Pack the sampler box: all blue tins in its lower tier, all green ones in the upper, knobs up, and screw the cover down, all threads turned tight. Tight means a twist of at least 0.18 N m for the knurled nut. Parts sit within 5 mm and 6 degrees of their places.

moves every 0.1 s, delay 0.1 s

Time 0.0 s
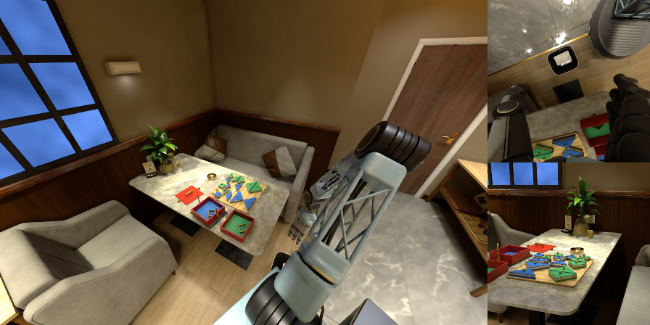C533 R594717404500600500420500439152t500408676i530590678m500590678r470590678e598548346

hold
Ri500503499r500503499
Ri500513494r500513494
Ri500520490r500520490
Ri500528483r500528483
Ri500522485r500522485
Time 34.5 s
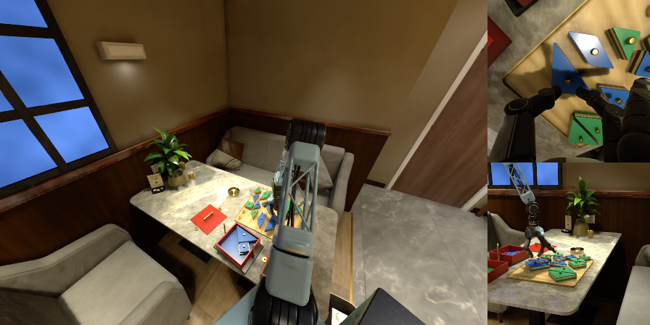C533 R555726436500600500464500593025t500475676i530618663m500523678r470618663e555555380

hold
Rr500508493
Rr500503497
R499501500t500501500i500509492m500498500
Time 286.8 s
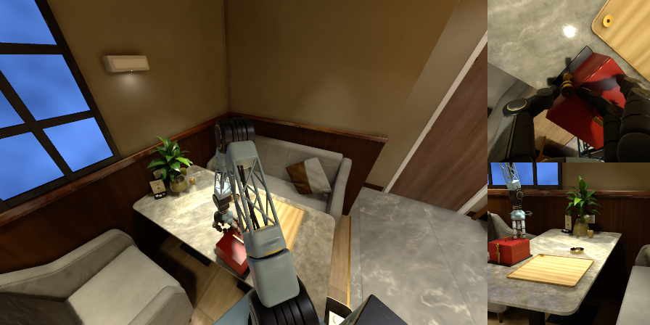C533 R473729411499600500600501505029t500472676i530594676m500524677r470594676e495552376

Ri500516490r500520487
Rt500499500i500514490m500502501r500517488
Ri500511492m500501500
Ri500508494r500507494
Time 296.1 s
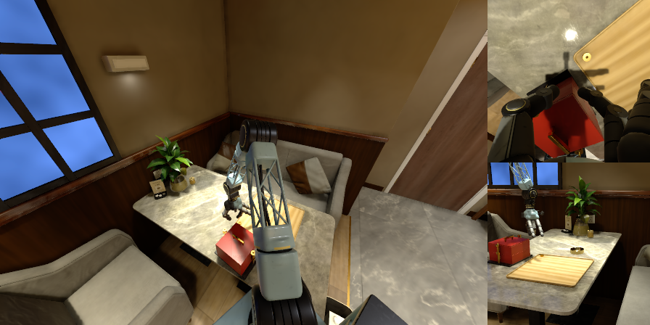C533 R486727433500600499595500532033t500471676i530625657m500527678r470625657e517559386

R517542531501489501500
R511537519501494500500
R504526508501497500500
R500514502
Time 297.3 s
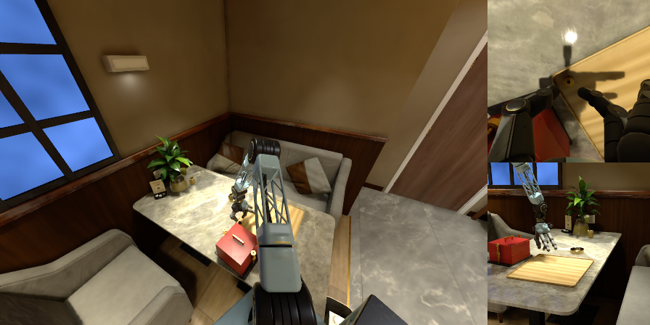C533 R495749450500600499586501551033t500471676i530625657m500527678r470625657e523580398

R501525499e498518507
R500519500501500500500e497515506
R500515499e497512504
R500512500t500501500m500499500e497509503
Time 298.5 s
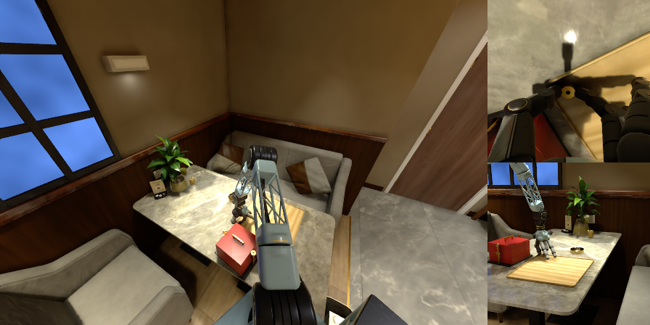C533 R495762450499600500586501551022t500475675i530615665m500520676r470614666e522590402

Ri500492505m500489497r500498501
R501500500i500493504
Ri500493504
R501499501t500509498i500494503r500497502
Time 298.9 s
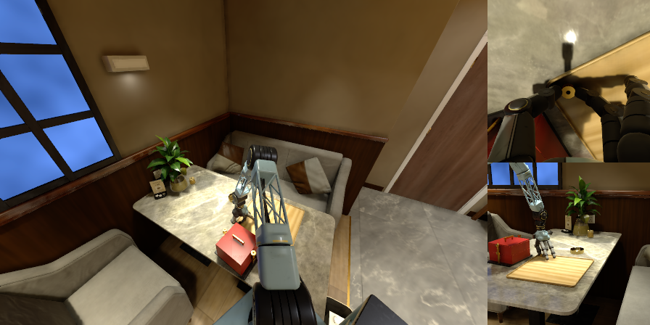C533 R495762450499600500586501551021t500476675i530604672m500520677r470607670e522590402

R500498500i500495503m500488496r500495503
R499497500
R499495500t500508498i500497501r500498501
R500490500i500499500r500498501
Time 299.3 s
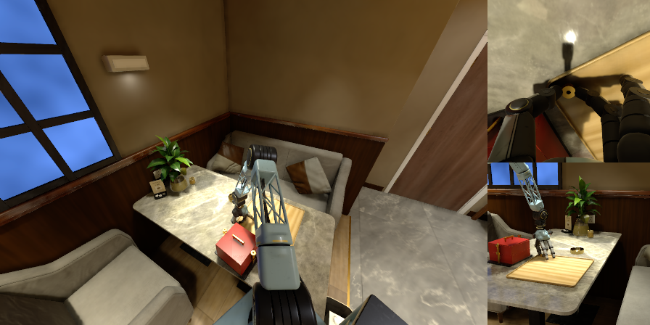C533 R495761450500600500586500551021t500476675i530599675m500521677r470604673e522590402

R502479499
R502466497500499500500i500497501r500498501
R502451492500496500500e511459483
R502442486500493500500e515451477
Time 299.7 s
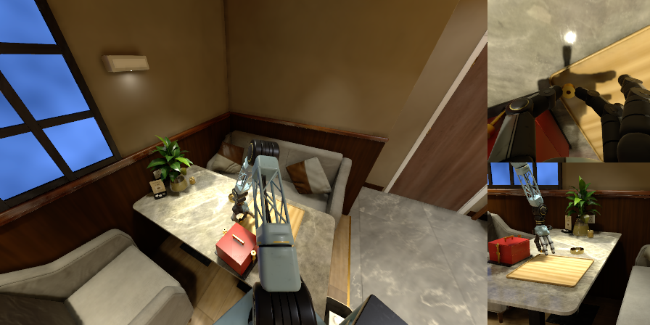C533 R496751449500600500585500552021t500476675i530596676m500521677r470602674e523583399

R505439480499489500500e518448473
R508444474499486500500e520452471
R511459467499483500500e520460474
R513475458499479500500e518469477
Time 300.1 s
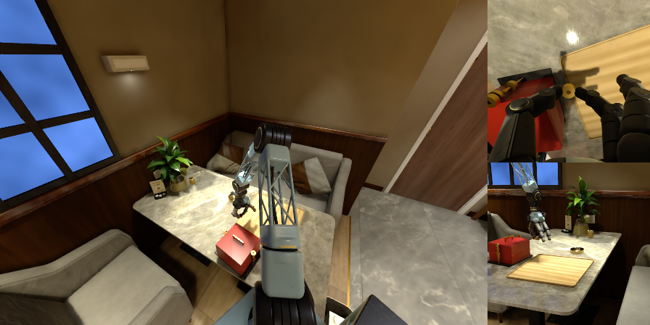C533 R498727440500600501576499565021t500476675i530595676m500521677r470601674e529562389

R516485447499474500500e517472478
R517488438499470500500e516473476
R520488433499468500500e515472474
R521488432499467499500e512473473
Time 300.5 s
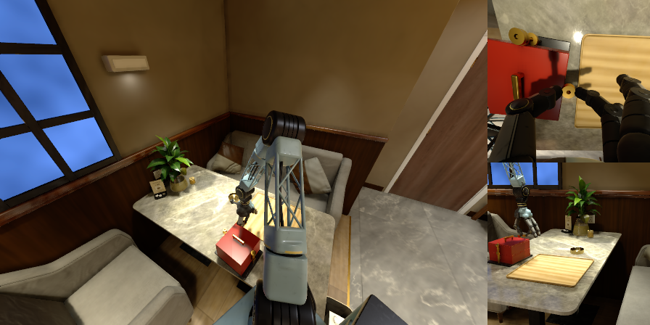C533 R505721417500600501545499589021t500476675i530595676m500521677r470601674e535548378

R521488434499467499500t500508497r500498501e509474473
R519489437499469500500
R516495446498473500500
R512502456498478499500
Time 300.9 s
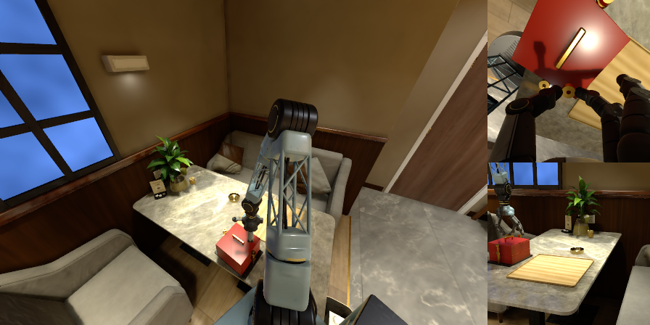C533 R513716391500600501501499600021t500477675i530595676m500521677r470600675e537537367

R508508467499483499500e476498500
R504510480499490500500e472503505
R502511490499496500500e472506508
R501512495e468509509
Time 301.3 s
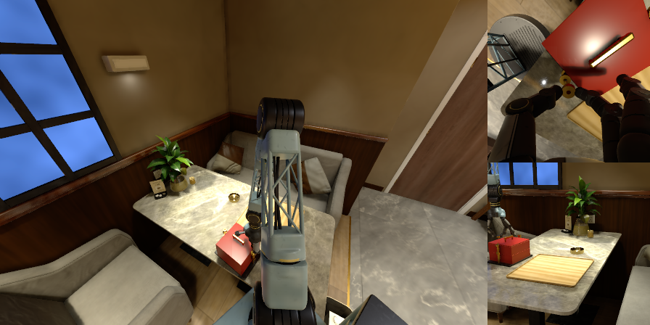C532 R517719379500600500480500598021t500477675i530595676m500521677r470600675e528535365

R501511495500499499500e461510508
R501510496500498499500e457510506
R501507499e464509504
R500506500e476507502
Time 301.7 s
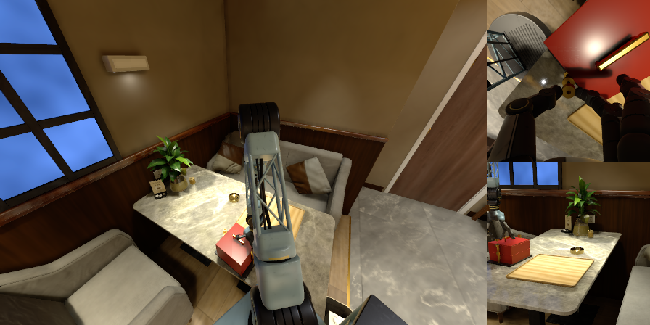C532 R517724377500600500478500597021t500477675i530595676m500521677r470600675e513538368

hold
R500502500
hold
hold
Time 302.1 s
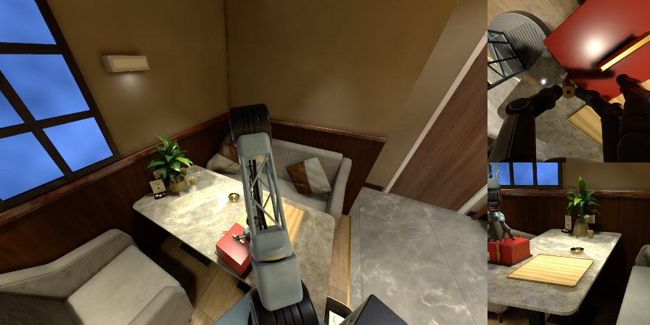C533 R517725377500600500478500597021t500477675i530595676m500521677r470600675e507540369

hold
hold
R500502500
R500504500
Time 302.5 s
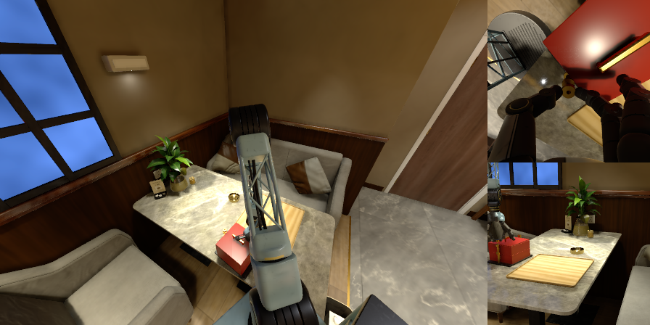C533 R517725377500600500478500597021t500477675i530595676m500521677r470600675e507540369

R500504500500503500500
R500503499500506500500
R500501499500508500500
R499501499500509500500
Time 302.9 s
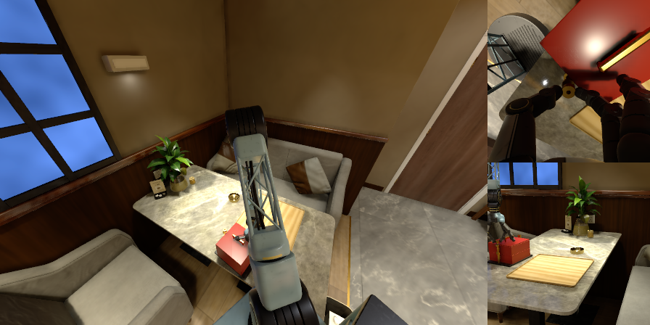C533 R517726377500600500483500599021t500477675i530595676m500521677r470600675e504542370

R500501500500510500500
R501501499500511500500
R501501500500512500500
R501501501500512500500
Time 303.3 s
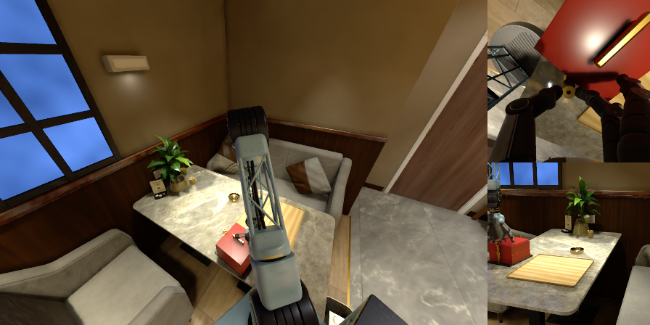C533 R517727377500600500496500600021t500477675i530595676m500521677r470600675e505542370

R500501501500512500500
R500501501500512501500
R499502500500511501500
R500502499500509500500
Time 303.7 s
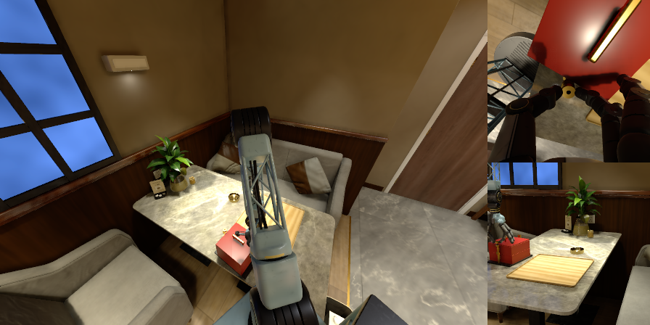C533 R517727378500600500516500599021t500477675i530595676m500521677r470600675e508543371

R500502499500506500500
hold
R500500500
hold
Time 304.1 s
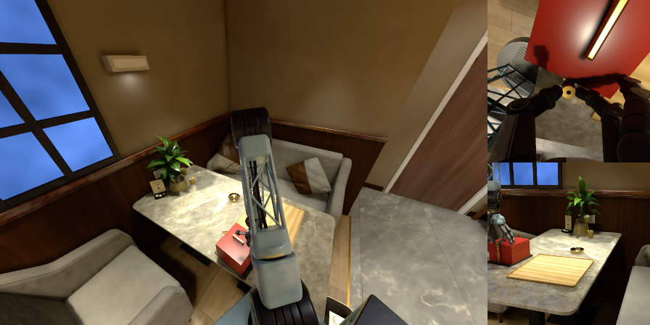C533 R517728377500600500523500597021t500477675i530595676m500521677r470600675e508543372

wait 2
R499501500
R499502499
R499502499500503500500
R499502500500508500500
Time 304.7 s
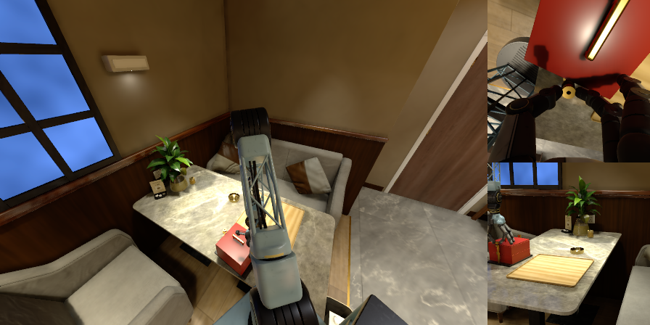C533 R517728378500600500523500597021t500477675i530595676m500521677r470600675e507544372

R499502500500521500500
R500501500500536500500
R500501500499549500500
R500501500499557501500
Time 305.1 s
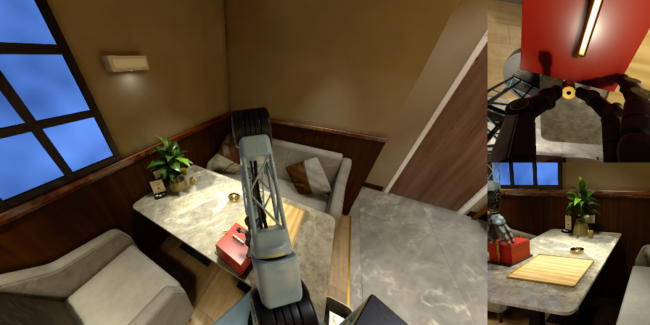C533 R517728378500600500549500587021t500477675i530595676m500521677r470600675e509544373

R500501500500560501500
R500501500500560500500
R499501500500560500500
R500501500500560501500
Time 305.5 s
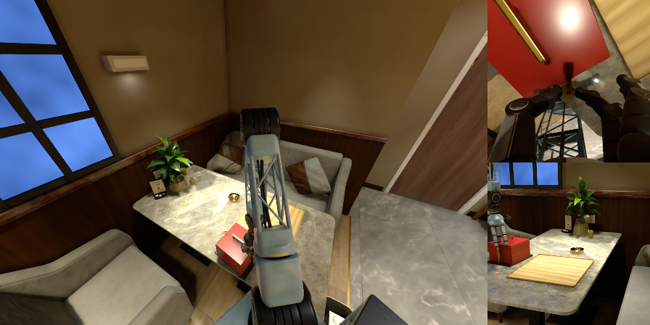C533 R517728378500600500597500523021t500477675i530595676m500521677r470600675e515543373

R500501500500560501500
R499501500499560500500
R499501500499561500500e505502502
R500501500500561501500
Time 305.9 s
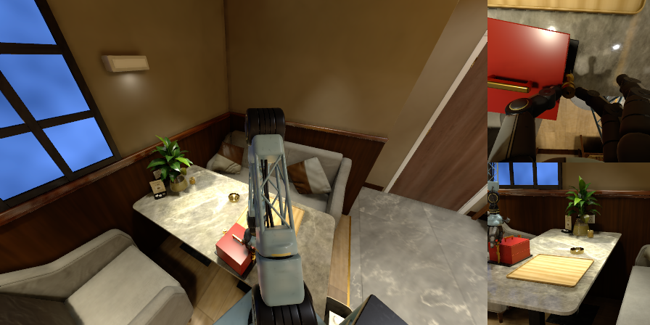C533 R517728377499600500581501441021t500477675i530595676m500521677r470600675e519543374

R500501500500560501500
R500501499500556500500t500505498m500490497
R500501499500536500500t500502499m500497499
R500501500500515500500t500499500m500501500
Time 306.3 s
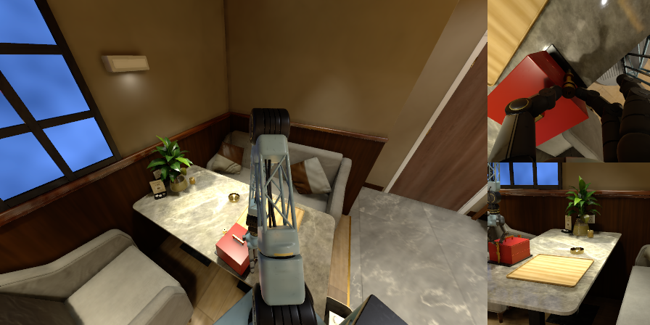C533 R517729377499600501510501400021t500476675i530595676m500521677r470600675e522544374

R500501500
Rm500501500
Rt500499500m500501500
Rt500497500m500503500
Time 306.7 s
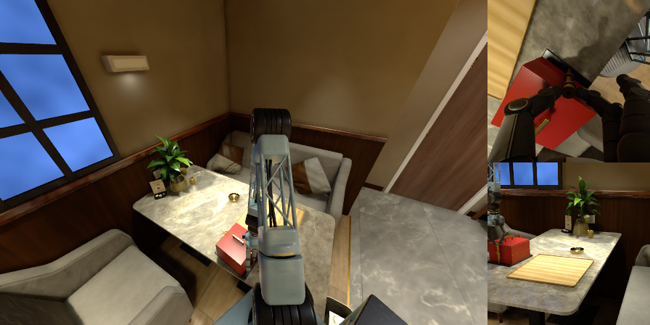C533 R518729377499600501497501400024t500475675i530595676m500523677r470600675e523544374

Rt500497500
hold
Ri500512494r500510494
Rt500499500i500517491m500502500r500515491
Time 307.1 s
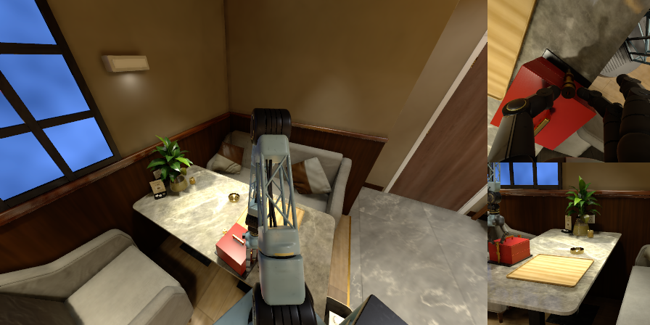C533 R517729377499600501497501400030t500472675i530595676m500525677r470600675e523544375

Rt500499501i500517490m500502501r500519487
Ri500516489r500515489
Ri500514489r500509492
Rt500499500i500511492r500508493
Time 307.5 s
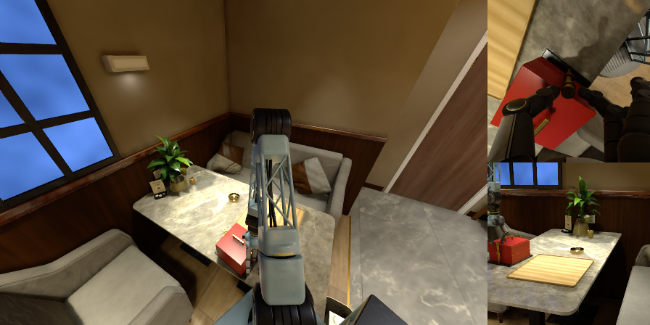C533 R517729377499600501497501400033t500471676i530616664m500527678r470618663e523544375

R500500500500499500500i500506495r500505496
R500499499500497500500i500503498r500505496
R500498499500492500500
R500498499500480500500
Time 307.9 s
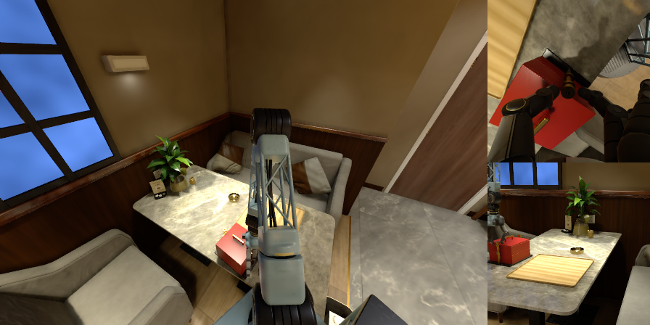C533 R517729377499600501499501400034t500470676i530624657m500528678r470623658e523544374

R500499500500468500500
R500500501500457499500r500502498
R501500501500449499500
R500500500500444500500
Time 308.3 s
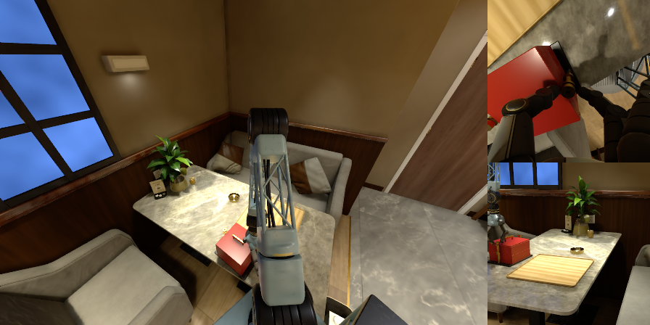C533 R517728377499600500548500412034t500470676i530625657m500528678r470623659e521543374

R501500500500444500500
R501500500500444500500
R499500500501444500500
R499500500501445500500
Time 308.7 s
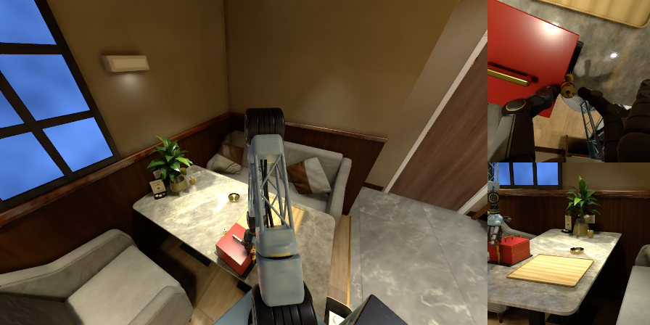C533 R518728377499600500597501476034t500470676i530625657m500528678r470623659e518543374

R500500500500445500500
R500500501500445499500
R500500501500444499500e485501499
R500500500500444500500
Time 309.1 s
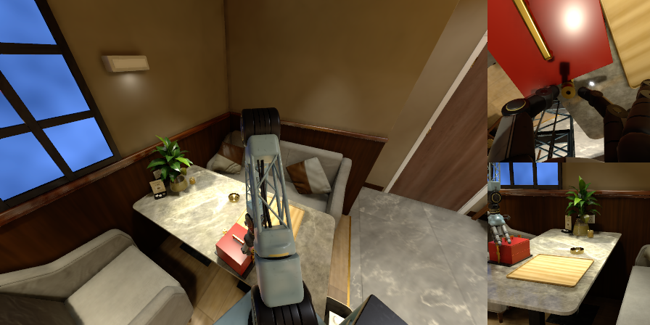C533 R517728378500600500584500554034t500470676i530625657m500528678r470623659e515543373

R500500500500444500500t500501500m500499500r500502498
R501500500500445500500t500505500m500495500e481501497
R499500500500447500500
R499499499500463500500t500505500m500495500
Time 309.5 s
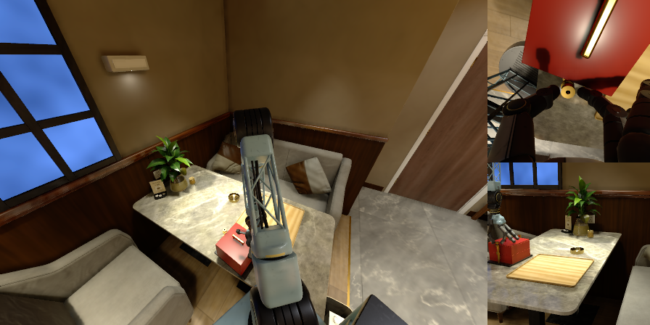C533 R517728378499600500522500598030t500472676i530625657m500525678r470622659e510544373

R500499500500488500500t500501500m500498500
R501500500500516499500t500504499i500499501m500494498r500502498
R500501500500534499500t500508498i500495504m500488496r500498502
R499500500500547500500t500510497i500492507m500485495r500494505
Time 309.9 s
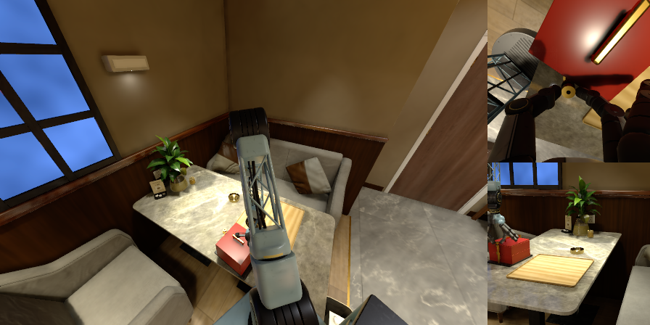C533 R517728378500600500513500599024t500475676i530624658m500522678r470621660e506544372

R500500500500553501500i500492506r500492506
R500500500500556501500t500509497i500492506m500485495r500492506
R500500500500556500500i500492506r500494504
R500500500500556500500i500492505m500486495r500498501
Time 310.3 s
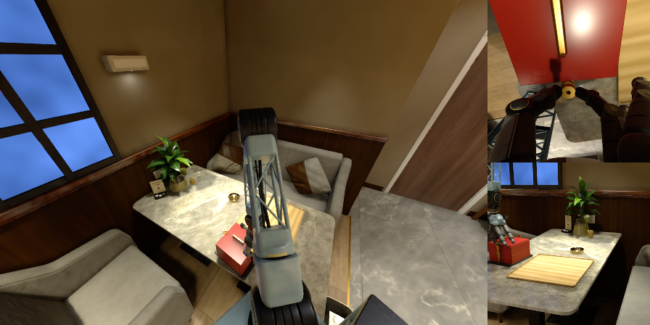C533 R517728378499600500578500562021t500476676i530614666m500521678r470610669e513543373

R500500499500556500500i500492505
R500500499500556500500i500492505r500502498
R500500500500556500500i500492505
R500500500500556501500
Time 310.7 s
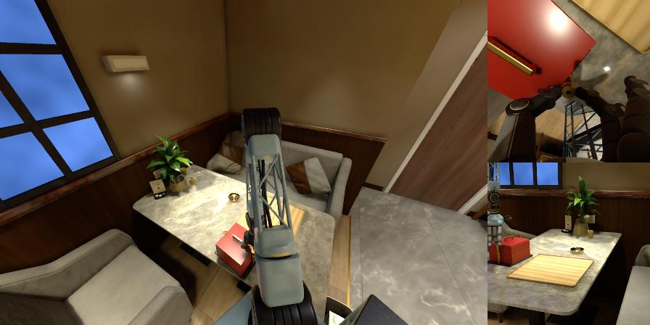C533 R518728377500600500599500486021t500476676i530605672m500521678r470603673e516543373

R500500499500555501500
R500500499500555500500
R500500499500556500500
R500500500500556500500
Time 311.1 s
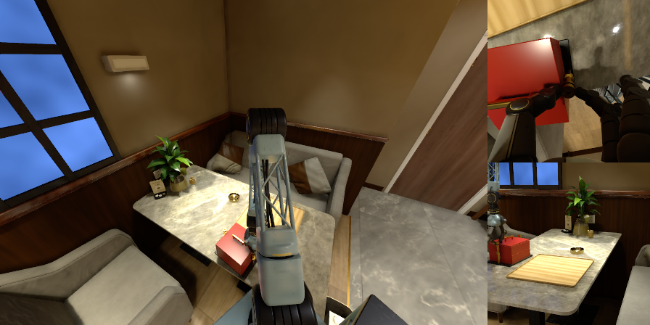C533 R518728377500600500558501418021t500476676i530600675m500521678r470602674e520543374

R500500500499554501500t500508497m500488496r500506497e507500501
R500500500500537501500t500503499m500495499r500502499
R500500499500518500500t500499500m500501500r500499500
R500500499500505500500
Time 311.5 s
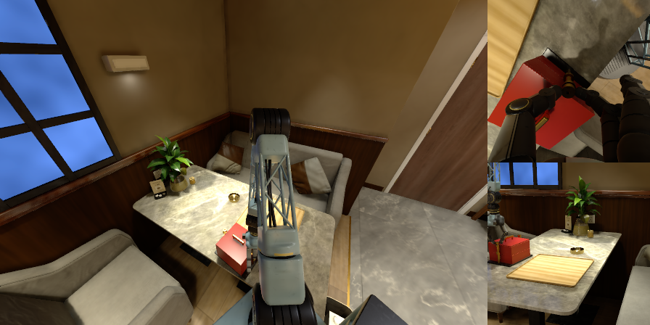C533 R518728377499600501498501400022t500476676i530600675m500521678r470605672e523543374

Rm500501500r500498501
Rt500499500m500501500
Rt500498500i500505497m500503500r500505498
R500500500t500496500m500505500
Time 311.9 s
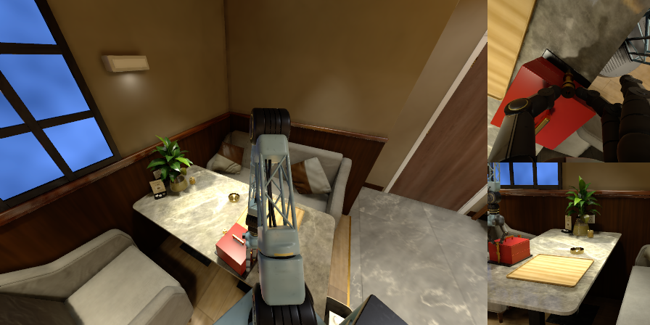C533 R517728377499600500497500400026t500474676i530600675m500522678r470602674e522543374

Rt500496500i500504498m500504500r500502499
Rt500498500i500505497r500504498
Ri500512492r500508494
Ri500512491m500501500r500515489
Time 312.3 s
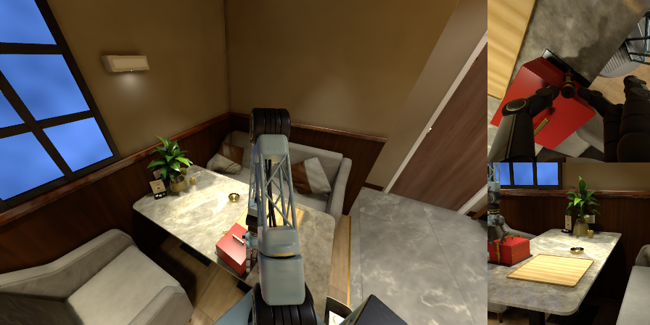C533 R518728377499600500497500400033t500470676i530606671m500527678r470607671e523544374

Ri500512491r500512491
Ri500510492
Ri500508494r500505496
Ri500505496r500505496
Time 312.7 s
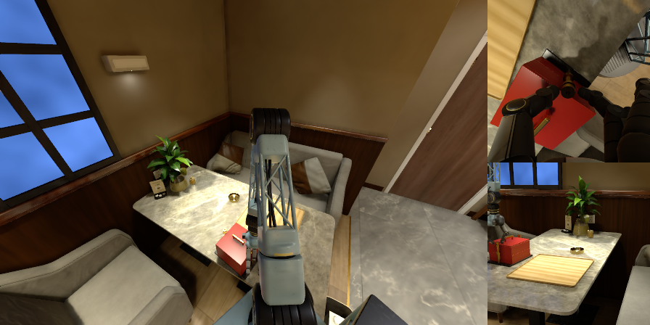C533 R518728377499600500497500400034t500470676i530621660m500527678r470618663e523544374

R500500500500498500500r500505496
R500500500500494500500r500505495
R500500500500483500500e500500500
R501500500500470500500
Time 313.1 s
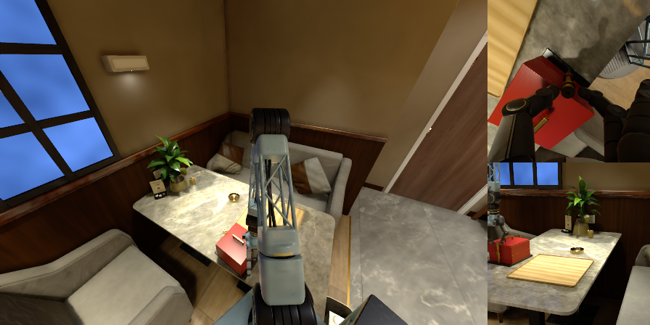C533 R518728377499600500503500400034t500470676i530624658m500527678r470623659e522544374

R501500500500458500500
R500500500500450500500
R499500500500445500500
R500500500501444500500
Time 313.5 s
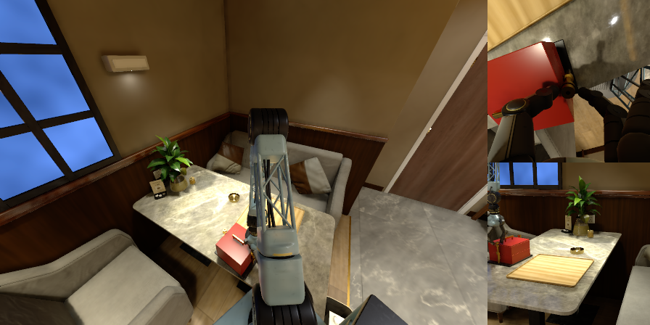C533 R518729377499600500562501421034t500470676i530624657m500527678r470624657e521544374

R501500500501444500500
R500499500500444499500
R499499501500444499500
R499500501500445500500
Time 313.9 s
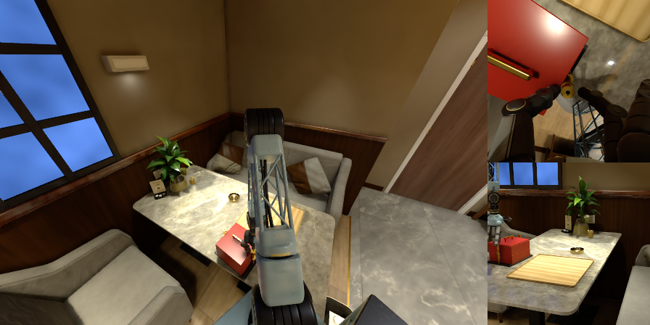C533 R518728377500600500600500492034t500470676i530624657m500527678r470624657e518543374

R500500500500445500500
R501500500501445500500
R499500500501445500500
R499500500500444500500t500501500e486501499
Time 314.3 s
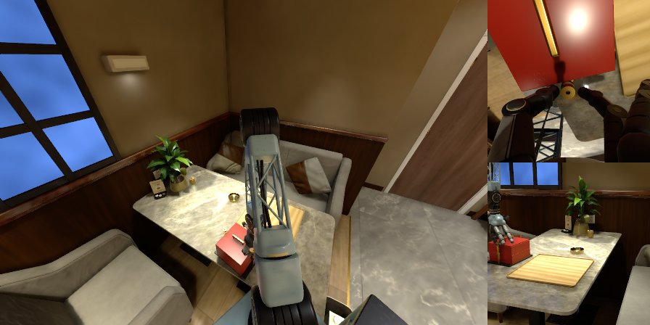C533 R518728378499600500575500567034t500470676i530624657m500527678r470624657e515543373

R500500501500444499500t500504500m500496500
R500500500500442499500t500506500m500495500
R499500499500459500500m500495500
R500500499500486500500t500505500m500495500
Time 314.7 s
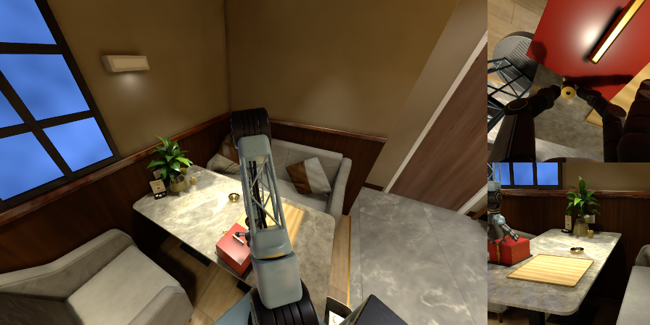C533 R517728378500600500504500600027t500474676i530624657m500524678r470624657e508544373

R501500500500512500500t500503499m500496499r500499501
R501500500500531500500t500506498i500497503m500492497r500496504
R501500500500544500500t500509497i500492506m500487495r500493506
R501500500500552500500t500509497i500491508r500492506
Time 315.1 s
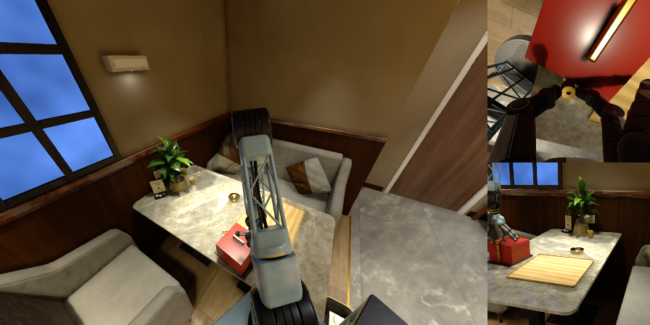C533 R517729378500600500526500597022t500476676i530623659m500521678r470623659e509544373

R500500500500556500500t500510496i500492506m500486495r500492506
R501499500500557500500i500492506r500492506
R501499499500556500500t500510497i500492505r500492505
R501500499500556501500i500492505r500492505
